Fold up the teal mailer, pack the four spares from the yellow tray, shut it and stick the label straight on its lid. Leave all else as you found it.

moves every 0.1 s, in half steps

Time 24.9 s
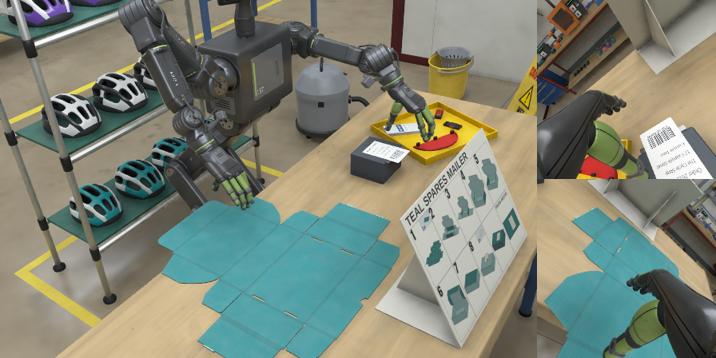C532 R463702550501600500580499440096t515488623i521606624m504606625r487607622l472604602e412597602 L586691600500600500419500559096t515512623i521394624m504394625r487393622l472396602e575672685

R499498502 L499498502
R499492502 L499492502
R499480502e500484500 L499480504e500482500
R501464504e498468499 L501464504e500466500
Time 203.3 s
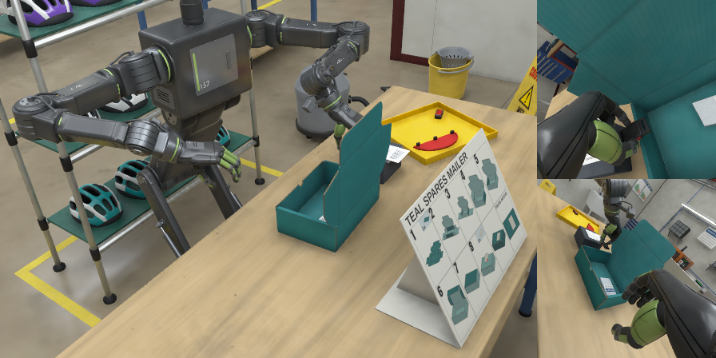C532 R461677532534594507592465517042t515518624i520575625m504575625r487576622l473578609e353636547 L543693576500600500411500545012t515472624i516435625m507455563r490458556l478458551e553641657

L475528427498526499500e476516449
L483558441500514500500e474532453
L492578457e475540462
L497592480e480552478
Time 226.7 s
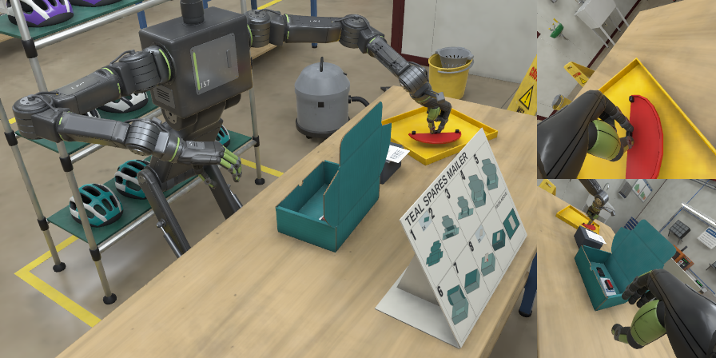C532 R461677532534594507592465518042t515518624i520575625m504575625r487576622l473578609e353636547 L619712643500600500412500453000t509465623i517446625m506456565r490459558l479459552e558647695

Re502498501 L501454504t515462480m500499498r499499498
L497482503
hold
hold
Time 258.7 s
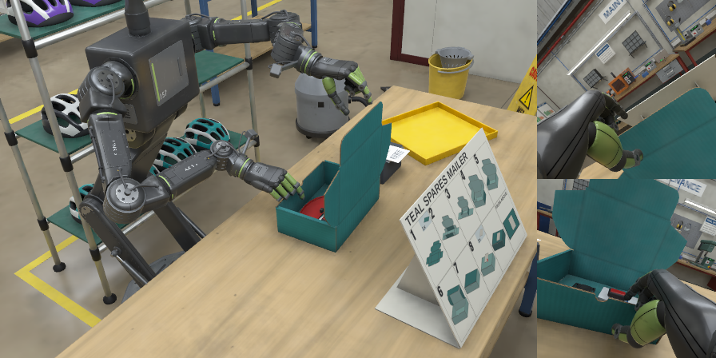C532 R503710555559581497562452438030t515516625i515578625m506544573r490540566l479539559e402682521 L544644551548582469431557545036t515488624i515418625m506456575r490459566l478461559e502630653

Rt500498500r500500502 L533546484
Rm500500502 L520528497
hold
Rt500501500
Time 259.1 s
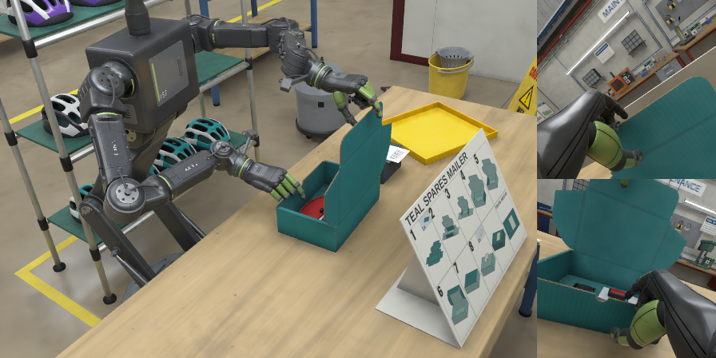C532 R503710555559581497562452438033t515513625i515579625m506543574r490540567l478539560e402682521 L549650548548582469431557545036t515488624i515418625m506456575r490459566l478461559e501633651

hold
Rt500505500i500495500r500500499 Lt500495500i500505500
L499500502
R500502500t500505500i500495500 Lt500495500i500505500
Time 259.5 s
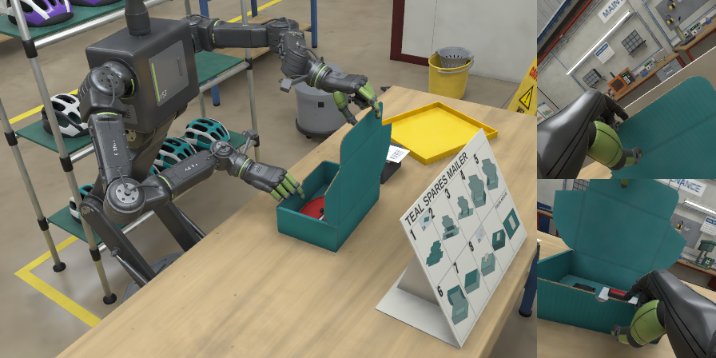C532 R503710555559581497562452438027t515518625i515575625m506543574r490540566l478539560e402682521 L549650548548582469431558545030t515484624i515422625m506457575r490459566l478461559e501633651

Rt500505500i500495500m500500501 Lt500496500i500505500
Rt500505500i500495500 Lt500496500i500505500
Ri500495500m500500501 Li500505500
Rt500505500i500495500 Lt500496500i500505500
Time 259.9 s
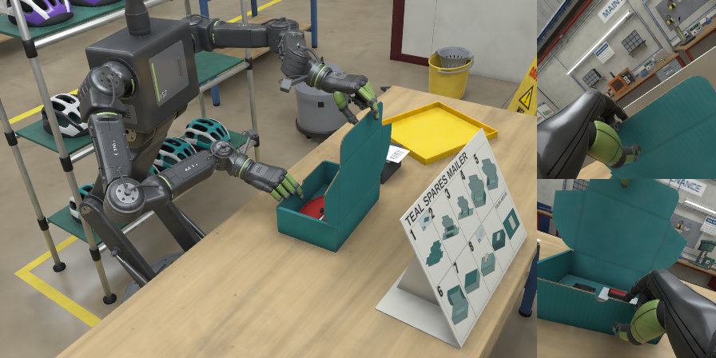C532 R503710555559581497562452438019t515522625i515570625m506543574r490540566l478539560e402682521 L549650548548582469431558545023t515480624i515428625m506457574r490459566l478461559e501633651

Rt500505500i500495500 Lt500496500i500505500
Rt500506500i500495500 Lt500496500i500505500
Rt500506500i500495500 Lt500496500i500505500
Rt500506500i500495500 Lt500496500i500505500
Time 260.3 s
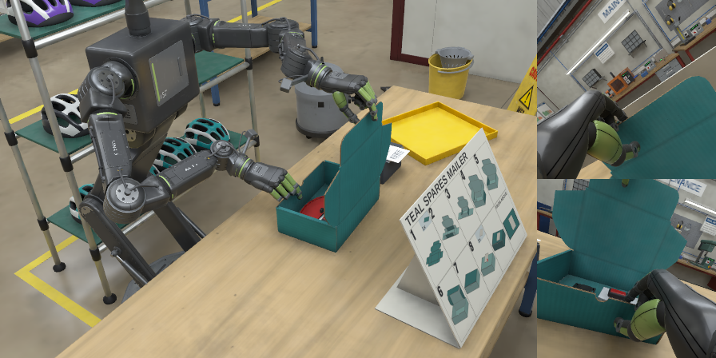C532 R503710555559581497562452438011t516528625i516565626m506543574r490540566l478539560e402682521 L549650548548582469431558545017t515476624i516433626m506457574r490459566l478461559e501633651

Rt499505500i500495500 Lt500496500i500505500
Rt499506500i500494500 Lt500495500i500505500
Rt499506500i500494500 Lt500495500i500505500
Rt500506500i500494500 Lt499495500i500506500
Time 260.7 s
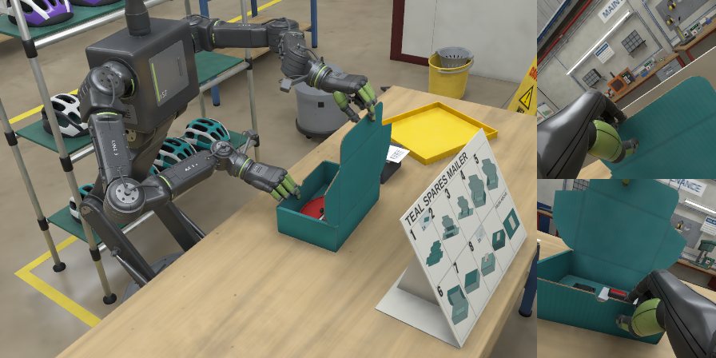C532 R503710555559581497562452438001t515534625i516558626m506543574r490540566l478539560e402682521 L549650548548582469431558545008t515470625i516439626m506457574r490459566l478461559e501633651

Rt501501499i501494500 Lt499495500i500506500
Ri501494500 Lt500495500i501506500
Rt501507498i501496498m500501500 Lt500495500i501506500
Rt501513497i502491496m500500498r500500498l501500498 Lt500497500i500502500
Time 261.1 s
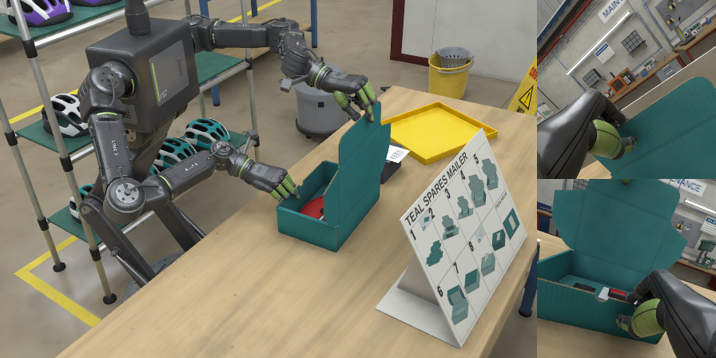C532 R503710555559581497562453438000t515535625i517553626m506544573r490540566l478539560e402682521 L549650548548582469431558545002t515467625i516443627m506457575r490459566l478461559e501633651

Rt501514497m500500497r500500497 Lt501489496i502512495m500500498r500500499l501500499
Rt501514496i501493497m500500497l501500497 Lt502478491i504523489m500500497r500500497l501499498
Rt501514495i501492497m500500497r500500497 Lt504471487i506527485l501500497
Rt501514495i501490496m500500497l500500498 Li504521489m500500497r500500497
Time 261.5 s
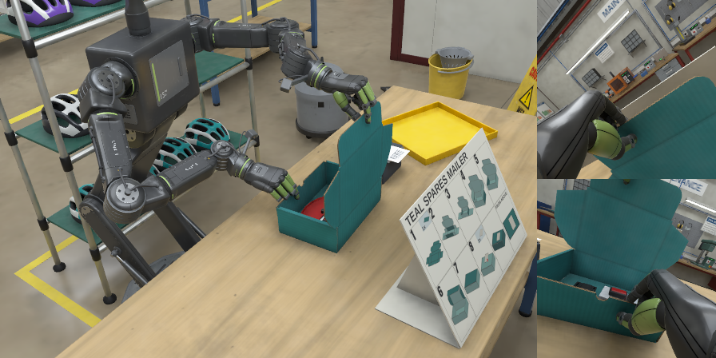C532 R503710555559581497562453438000t515538625i517553625m506544570r490540563l479539557e402682521 L549651548548582469431557545000t515464624i517450624m506456572r490459563l479461557e501633651

Rt501515495i502489496r500501497l500501498 L499496504t503473488m500500497r500500497l500500498
Rt501516494i502487495m500500498 Lm500500497l500500498
L499496502m500500497r500500497l501499498
R498500499t502518493i502485493m500500499r500500498l500500499 L499496502
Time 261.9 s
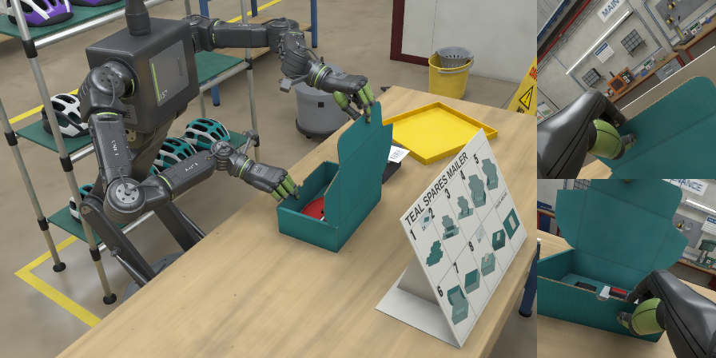C532 R503710555559581498562453438000t515539624i517553625m506544568r490541561l479540555e402682521 L548651548548582469431557545000t515463624i517450624m506456569r491459560l479461555e501633650

Lm500500497r499500497l500499498
Rt502520492i503484492m500501498l500500498
Rt502521491i503483492r500501498 Lm500500497r499499498l500500498
Rt502522491i503482492 Lm500500497r500499498l500499498
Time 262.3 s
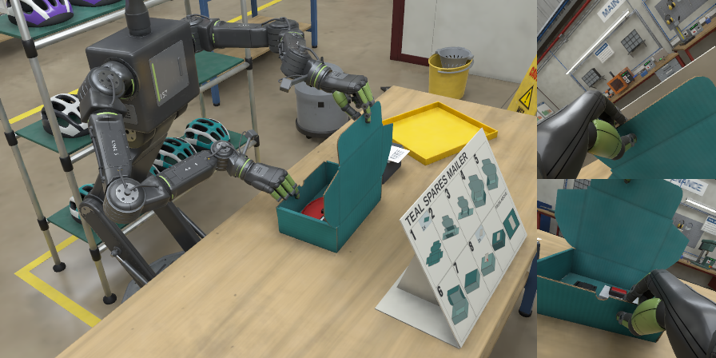C532 R503710555558581498563453438000t516539624i519552625m506545566r490542560l478540553e402682521 L548650548548582469431557545000t515463624i517450624m506456566r490459558l479460553e501633650

Rt502523490i501481491m500500499l500501499
Rt502524490i501480490m500500499r500500498
Rt502525489i503479489 L501498503m500499499r500498499
Rt503526488i504478489m500500499r500500498
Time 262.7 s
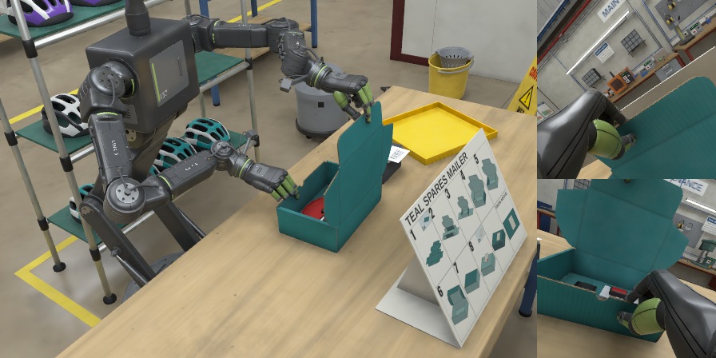C532 R503710555558581498563453438000t515539624i518552625m506545565r490543558l478541552e402682521 L548650548548582469431557545000t515463624i517450624m506456563r490458556l478459551e501633650

Rt504527487i504477488m500500499l501500499
L501496504
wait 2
L488500511494502492500
R496504499 L469502521486502480500
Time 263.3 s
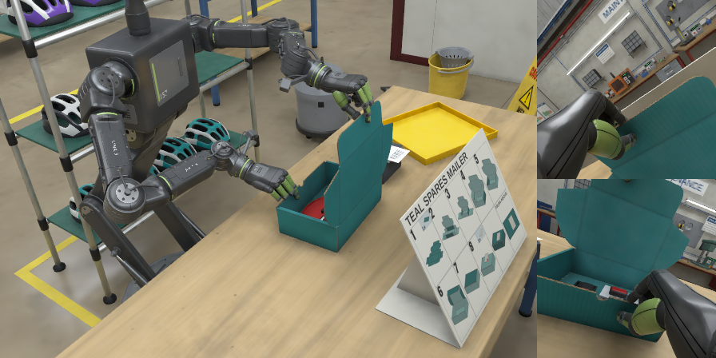C532 R503710555558581498563453438000t516539624i517552624m506545564r490543558l479541551e402682521 L548650548550581468433559544000t515463624i517450624m506455563r490457556l478459551e502633652

Rt504527487m500500499r500500498l500501499 L463508525482502472500
L469514521479500469500
R498504499 L478524515479500469500
L483532513479500469500e502548518
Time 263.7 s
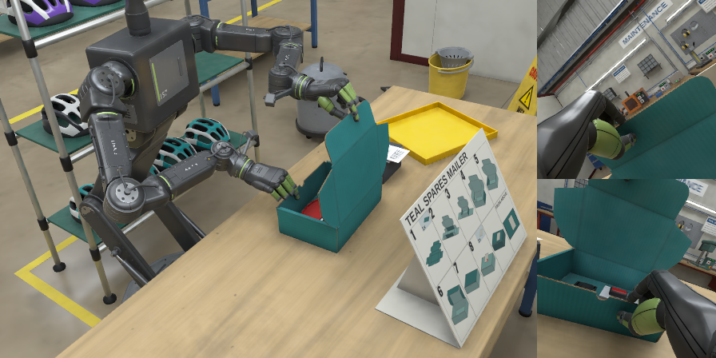C532 R503710555559581497563453438000t516539624i517552625m506545563r490544557l478542551e402682521 L542652552563565458445576536000t515463623i517449624m506455563r490457556l478459551e504642658

L485538514479500469500e497552508
L488546511479500469500e494558506
L493554508481500470500t504479490l500499500e489558496
L499560504483500471500
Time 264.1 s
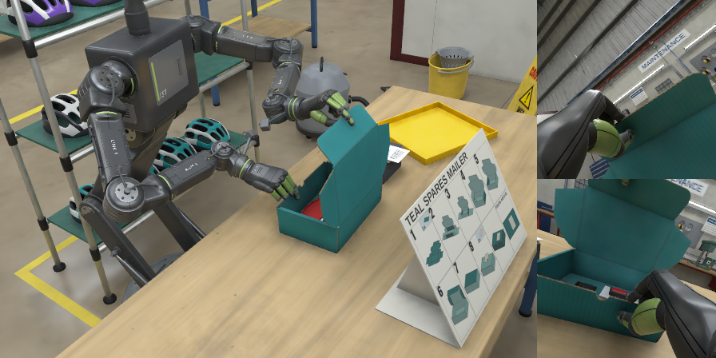C532 R503710555558581497563453438000t516540624i517552625m506545563r490544557l478542551e402681521 L539658554577538449468592521000t516456621i516445625m506455563r490457556l478459551e503653659

L504564499484500473500t503485493i505527487
L505566498485500476500
L500540500493500489500
L492504506507500511500
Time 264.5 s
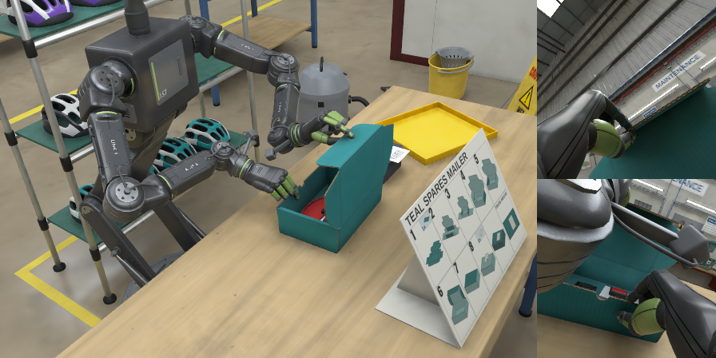C532 R503710555558581497563453438000t516540624i517552625m506545563r490544557l478542551e402681521 L539666554582519446485598510000t516459622i517445625m506455563r490457556l478458551e500662656

L487480508517500525500
L486470510520500528500e519460519
L487464508520500528500t503479490i505526486
L492460506520500528500
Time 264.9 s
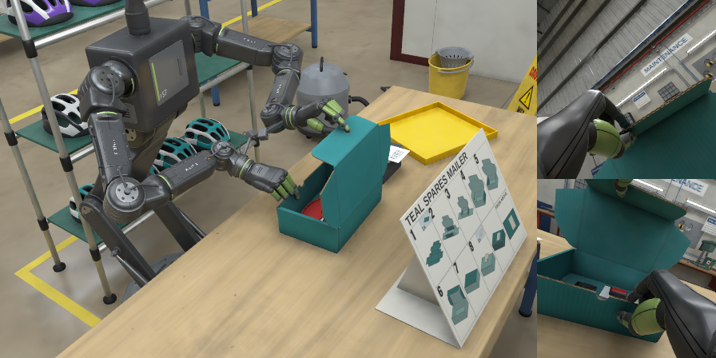C532 R503710555558581497563453438000t516540624i517552625m506545563r490544557l478542551e402681521 L536661556576540450467592522000t516460623i517447625m506455563r490457556l478458551e503655661

L493468502514500520500
L495484502
L497496501
hold
